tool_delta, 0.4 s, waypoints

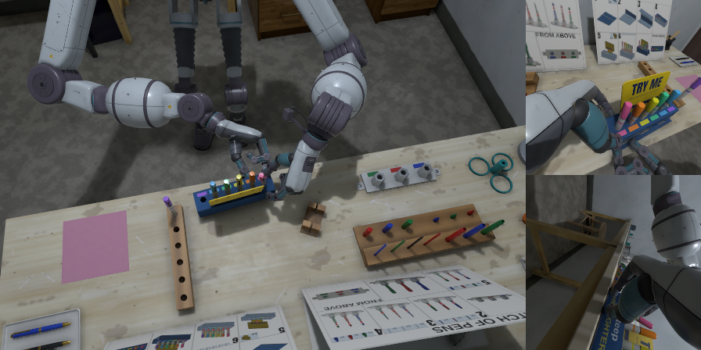R -14 967 480, 27 34 -90, 96 -3 28, 9, tips 21 38 154, 23 80 155, 9 55 93. L 24 922 429, -60 79 13, -11 -24 96, 24, tips 20 -29 153, 23 -92 155, 9 -56 78. Base. Camera 987, 1 90 44, 100 -1 0

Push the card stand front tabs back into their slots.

R501500500500500500501t501501499i499503501m500499500 L499496504498500500486t503473492i502530493m500500500
